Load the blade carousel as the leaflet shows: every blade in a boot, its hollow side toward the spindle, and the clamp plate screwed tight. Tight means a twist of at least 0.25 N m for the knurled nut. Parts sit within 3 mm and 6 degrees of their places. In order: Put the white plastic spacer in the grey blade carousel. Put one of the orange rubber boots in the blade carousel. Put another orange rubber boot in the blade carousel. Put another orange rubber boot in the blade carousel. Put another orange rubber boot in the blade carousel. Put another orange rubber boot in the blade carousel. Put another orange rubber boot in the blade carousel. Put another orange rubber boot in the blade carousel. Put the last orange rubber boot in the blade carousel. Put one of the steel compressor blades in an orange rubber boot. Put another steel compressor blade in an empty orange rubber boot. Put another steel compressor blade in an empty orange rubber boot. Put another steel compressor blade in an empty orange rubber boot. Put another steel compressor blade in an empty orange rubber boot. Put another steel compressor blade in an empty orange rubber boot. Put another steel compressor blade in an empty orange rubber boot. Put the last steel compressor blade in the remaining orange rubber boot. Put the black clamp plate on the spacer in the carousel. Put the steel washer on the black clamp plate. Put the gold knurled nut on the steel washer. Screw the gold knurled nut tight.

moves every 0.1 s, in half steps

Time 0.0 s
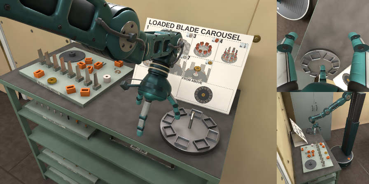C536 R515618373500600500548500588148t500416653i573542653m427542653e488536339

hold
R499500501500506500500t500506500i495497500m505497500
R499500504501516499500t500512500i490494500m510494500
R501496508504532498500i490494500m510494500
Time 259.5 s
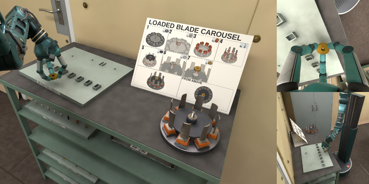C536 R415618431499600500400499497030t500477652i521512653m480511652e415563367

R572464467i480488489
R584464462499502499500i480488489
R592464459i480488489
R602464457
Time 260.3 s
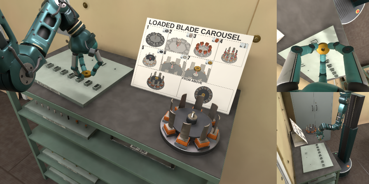C536 R457603413499600500400499499030t500477652i521512653m480511652e426568352

R619472447
R619474447
R620476449
R620480449
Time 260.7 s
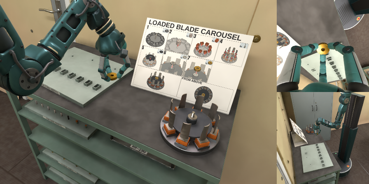C536 R483597402499600500400499499030t500477652i521512653m480511652e432567351

R620482449
R618486445
R615490442
R610494445
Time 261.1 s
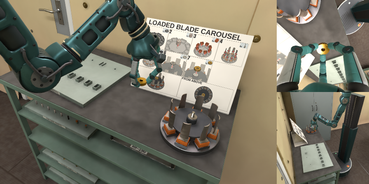C536 R505595391499600500400499499030t500477652i521512653m480511652e443565353

R607500451
R605506454
R598510459
R588518463499498499500
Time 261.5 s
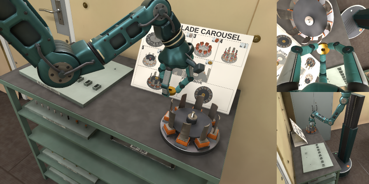C536 R530596379499600500400499499030t500477652i521512653m480511652e457561353

R576524468
R562530472i480487489m518491491
R548532476
R536530484
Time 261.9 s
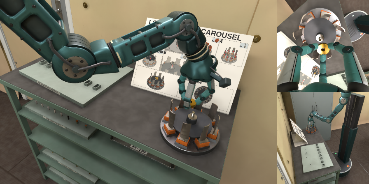C536 R544602372499600499400499498030t500477652i521512653m480511652e466556351

R524524491501500499500i480487489m518491491
R511512496i480487489m518491491
Ri480487489m518491491
Ri480487489m518491491
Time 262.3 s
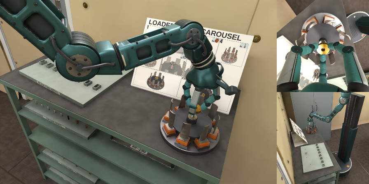C536 R548605371500600500400500498030t500477652i521512653m480511652e468555351

Ri480487489m518491491
Ri480487489m518491491
Ri480487489m518491491
R500502503i480487489m518491491
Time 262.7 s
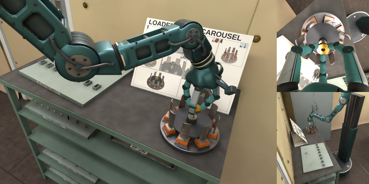C536 R548605371500600500400500498030t500477652i521512653m480511652e467555351

R500506503501498499500i480487489m518491491
R500508503i480487489m518491491
R499510499i480487489m518491491
R500510500i480487489m518491491
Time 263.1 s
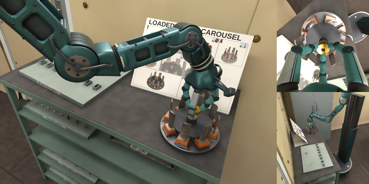C536 R548607371500600500400500497030t500477652i521512653m480511652e467556351

R499512499i480487489m518491491
R500512500i480486488m518491491
R500510500i480486488m518491491
R500510500i480486488m518491491
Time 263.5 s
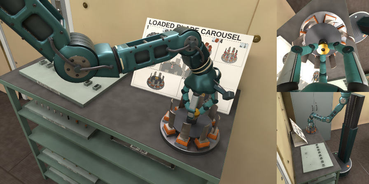C536 R548610371500600500400500497030t500477652i521512653m480511652e467556351

R500510500i480486489m518492491
R500506500i480486489m518492491
R500498500i480486489m519492491
Ri480486489m519492491
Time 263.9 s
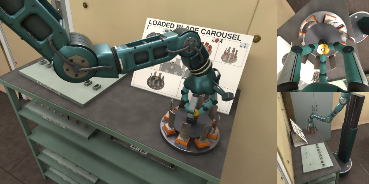C536 R547610371500600500400500497030t500477652i521512652m480511652e467556351

Ri480486489m519492491
Rt501515493i480486489m519492491
Rt501515493i480486489m519492491
Rt501515493i480486489m519492491
